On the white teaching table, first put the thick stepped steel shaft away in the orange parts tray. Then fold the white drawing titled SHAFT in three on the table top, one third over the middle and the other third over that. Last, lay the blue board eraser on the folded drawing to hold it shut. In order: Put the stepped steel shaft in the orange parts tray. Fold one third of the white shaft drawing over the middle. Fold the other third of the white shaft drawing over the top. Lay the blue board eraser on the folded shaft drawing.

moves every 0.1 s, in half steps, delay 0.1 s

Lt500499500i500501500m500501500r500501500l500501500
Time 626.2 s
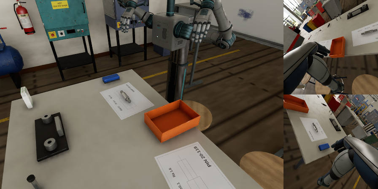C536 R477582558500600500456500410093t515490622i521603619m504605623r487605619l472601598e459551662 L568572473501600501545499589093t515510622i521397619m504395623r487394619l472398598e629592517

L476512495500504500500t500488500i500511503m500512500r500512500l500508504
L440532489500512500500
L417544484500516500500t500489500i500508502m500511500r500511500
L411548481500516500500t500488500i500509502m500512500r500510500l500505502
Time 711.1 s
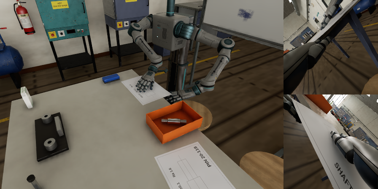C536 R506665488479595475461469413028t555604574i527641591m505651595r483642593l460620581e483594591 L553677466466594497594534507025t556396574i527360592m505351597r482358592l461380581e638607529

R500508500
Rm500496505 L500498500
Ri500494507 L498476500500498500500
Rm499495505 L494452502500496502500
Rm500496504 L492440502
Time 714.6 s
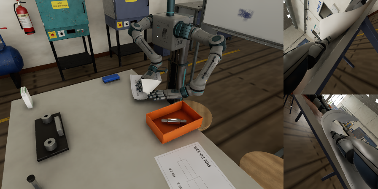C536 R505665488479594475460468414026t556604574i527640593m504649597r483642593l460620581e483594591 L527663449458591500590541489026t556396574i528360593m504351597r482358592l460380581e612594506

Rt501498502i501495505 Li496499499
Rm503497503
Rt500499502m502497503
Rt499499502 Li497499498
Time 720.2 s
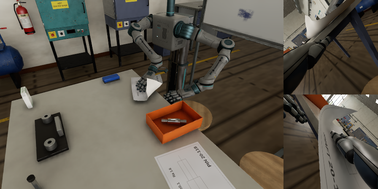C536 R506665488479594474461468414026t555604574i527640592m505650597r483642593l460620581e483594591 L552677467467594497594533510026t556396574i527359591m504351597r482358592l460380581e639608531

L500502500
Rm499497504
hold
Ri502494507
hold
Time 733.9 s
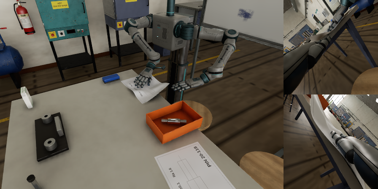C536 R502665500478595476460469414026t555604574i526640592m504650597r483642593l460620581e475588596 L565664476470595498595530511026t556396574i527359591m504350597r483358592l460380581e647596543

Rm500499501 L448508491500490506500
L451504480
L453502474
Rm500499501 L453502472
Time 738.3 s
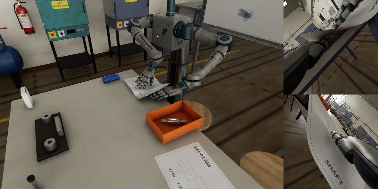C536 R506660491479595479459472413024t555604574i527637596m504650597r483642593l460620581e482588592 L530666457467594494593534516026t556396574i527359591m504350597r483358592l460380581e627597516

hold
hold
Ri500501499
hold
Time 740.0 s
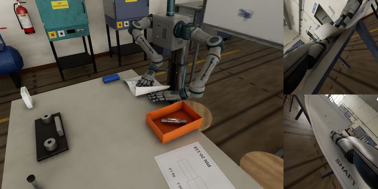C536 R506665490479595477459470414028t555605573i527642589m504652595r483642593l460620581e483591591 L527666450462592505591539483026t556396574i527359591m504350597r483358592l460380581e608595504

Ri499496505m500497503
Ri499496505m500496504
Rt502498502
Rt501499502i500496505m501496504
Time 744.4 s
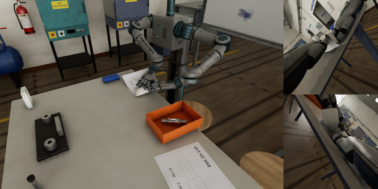C536 R506665490479595475460469414027t554604574i526640592m504650597r483642593l460620581e483591591 L522660464464593497592535485026t557396574i527360593m505350597r483358592l460380581e622596512

Rt496500503 L498508498
Ri501496504m500499500 Lt500500501i500501501
Rt498499502 Lm500501502
Rt498499502m501497501 L500504494t501501501
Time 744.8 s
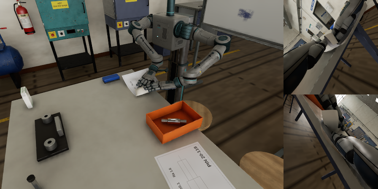C536 R506665490479595475460469414026t553605574i526640592m503650596r483642593l460620581e483591591 L522660464464593496592535485026t557396574i526361593m505350596r483358592l460380581e622596512

Rt497499502 L507492482502500500500t499500501
Rt496500503m501497503 L514480467t500501500i501500500
Rt497499502i502495505m501496504 L522476453502500500500t499500500i500499499
Rm501497504 L527478445504502500500t499500500m500500499
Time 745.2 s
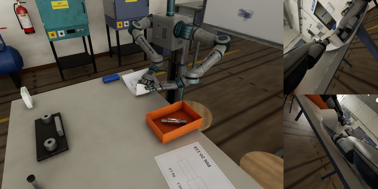C536 R506665490479595476460469414026t552604575i526641591m504649596r483642593l460620581e483591591 L524657460464593497592536485025t556396575i527361594m505351598r483358592l460380581e622596512

Rt497500501i502495506m500496505 L529482441504502498500i500499499m500499499
Rt498500501 L529486443
Rm500495506 L518494465
Rt499500501i502495506
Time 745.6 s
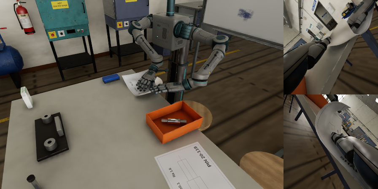C536 R506665490478595476460469414026t551604575i526641592m504649596r483642593l460620581e483591591 L531652448464593500592536485026t555397575i527360592m505350597r482358592l460380581e617595509

L500504498500498498500m500499499
Rt499500500m500496506 Lm499500500
L498502498
Ri502495506m500497505 Lm500501500
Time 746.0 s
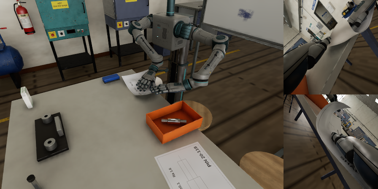C536 R506665490478594476460468414026t551604575i526641592m505650597r483642593l460620581e483591591 L531652448465594499593535486027t555397575i527360592m504350597r483358592l460380581e617594509

hold
Rt500501500
Ri502494506m499497503 L498504496
Lm500500501
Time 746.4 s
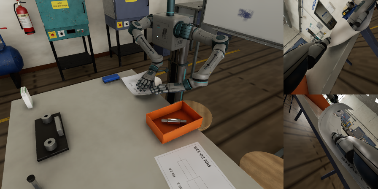C536 R506665490478594476460468414026t551605575i527641592m505650597r483642593l460620581e483591591 L531652448465594499593535486026t555397575i527360592m504351597r483358592l460380581e617594509

Rt499501499
Rt500500499i502494507 Lm500499500
Rt501500500
Rt504499500
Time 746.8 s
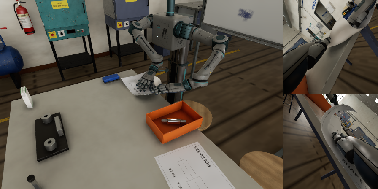C536 R506665490478594476460468414025t550605574i527641591m505650596r483642593l460620581e483591591 L531653448465594499593535486026t555397575i527360592m504350597r483358592l460380581e617594509

Ri502493507
Rt504499500m498497503
Rm498497503
Rt503499500
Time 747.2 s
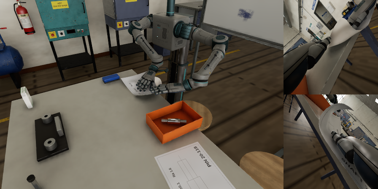C536 R506665490478594476460468414026t554605574i527640592m505650596r483642593l460620581e483591591 L531653448465594499593535486027t555397575i527360592m504350597r483358592l460380581e617594509

Rt503499501i502492508m498496503
Ri502493507m498495504
Rt503498501i502494507
Rt498500501m498495505
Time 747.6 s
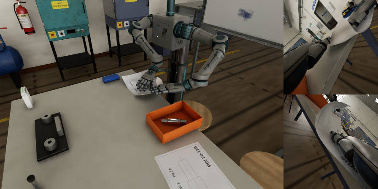C536 R506665490478595476460469414026t556604574i527640592m505649596r483642593l460620581e483591591 L531653448465594499593535486027t555397575i527360592m504350597r483358592l460380581e617594509

Rt497501501m498496505
Rt501499501i502493508
hold
Ri502493508m499495506
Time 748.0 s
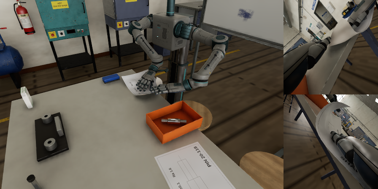C536 R506665490478594476460468414026t555604574i527640592m504649597r483642593l460620581e483591591 L531653448465594499593535486027t555397575i527360592m504350597r483358592l460380581e617594509

hold
Rt502499500m499496505
Ri502494506
hold
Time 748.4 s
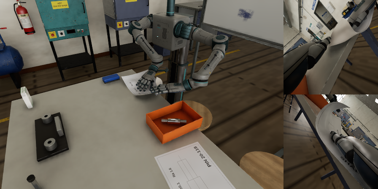C536 R506665490478594475460468414026t556604575i527640593m504649597r483642593l460620581e483591591 L531653448465594499593535486027t555397575i527360592m504350597r483358592l460380581e617594509

hold
Ri501493507
Rm499496505
hold
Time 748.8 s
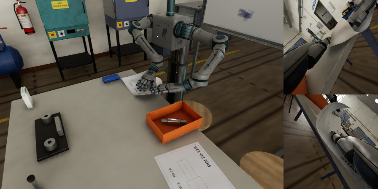C536 R506665490478594475460468414026t556604574i527640592m504649597r483642593l460620581e483591591 L531653448465594499593535486027t555397575i527360592m504350597r483358592l460380581e617594509

Rt501500500i501493508
hold
hold
Ri501493507
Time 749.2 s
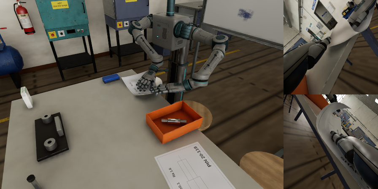C536 R506665490478594475460468414026t556604574i527640592m504650597r483642593l460620581e483591591 L531653448465594499593535486027t555397575i527360592m504350597r483358592l460380581e617594509

Rm500496504
hold
hold
Ri501493508
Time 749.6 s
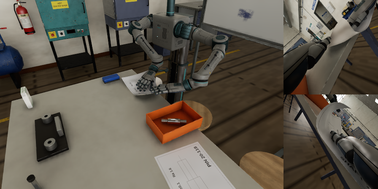C536 R506665490478594475460468414026t556604574i527640592m504649597r483642593l460620581e483591591 L531653448465594499593535486027t555397575i527360592m504350597r483358592l460380581e617594509

Rt500500501
hold
Rt501499501
hold
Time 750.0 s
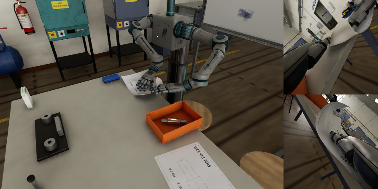C536 R506665490478594475460468414026t556604574i527640592m504649597r483642593l460620581e483591591 L531653448465594499593535486027t555397575i527360592m504350597r483358592l460380581e617594509

Rm501497504
Rt499500500
hold
hold
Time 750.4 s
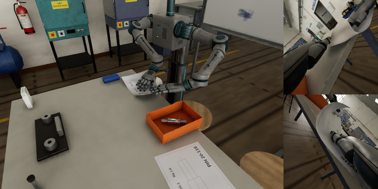C536 R506665490478594475460468414026t556604574i527640592m504650597r483642593l460620581e483591591 L531653448465594499593535486027t555397575i527360592m504350597r483358592l460380581e617594509

hold
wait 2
R486512493e496514500 L495496484500502500500
R473512487i500493507e494518502 L492492470502504500500
R465514482 L488492463502506500500
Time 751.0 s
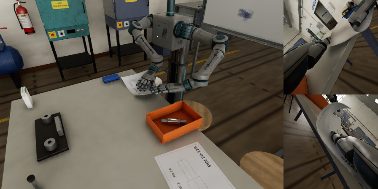C536 R505665490478594475460468414026t556604574i527640592m505650597r483642593l460620581e483592591 L531652447464593499592535485027t555397575i527360592m504350597r483358592l460380581e616594508

R461514482 L488492461502506500500
R463512484 L488490463502504498500
R467512486i499493508 L490492467502504498500
R478514491 L493496480
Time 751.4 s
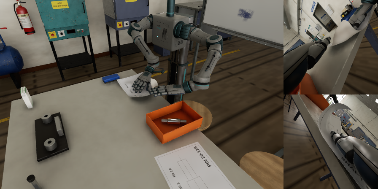C536 R498665485478594475460468414026t556604574i528640592m505650597r483642593l460620581e482594591 L529649439465594502592535482027t555397575i527360592m504350597r483358592l460380581e605593503

R490512497m500497503 L497500490
R498502500
R498490500 L500502498
R498480502m500497502
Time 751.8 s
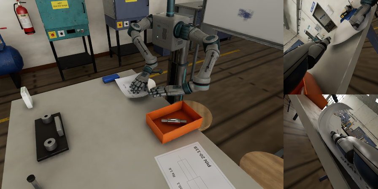C536 R496665484478595476460469414026t555604574i528639593m505649598r483642593l460620581e482594592 L528648437465594503592535481027t555397575i527360592m504350597r483358592l460380581e601592502

R502476502i499496504m500501499
R514480505502498500500i499500500m500503497
R526488505i500505494
R534494508498496500500i500506494
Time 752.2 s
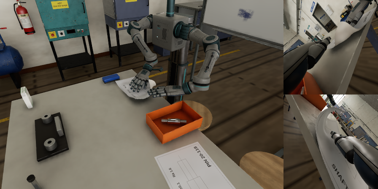C536 R497660485479595478460471413023t555604574i526634599m505648598r483642593l460620581e481591592 L528649437465594503592535481027t555397575i527360592m504350597r483358592l460380581e601592502

R536500508498496500500
R520502505i500502498
R506500502
Ri500501499
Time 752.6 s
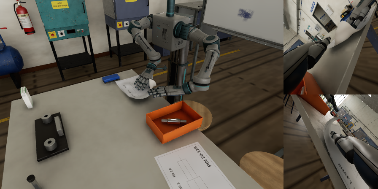C536 R503660486479595476462470413026t555604574i527640593m505650597r483642593l460620581e483589591 L528649436465594503592535481027t555397575i527360592m504350597r483358592l460380581e601592502

hold
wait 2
L502500502
L502498502
hold
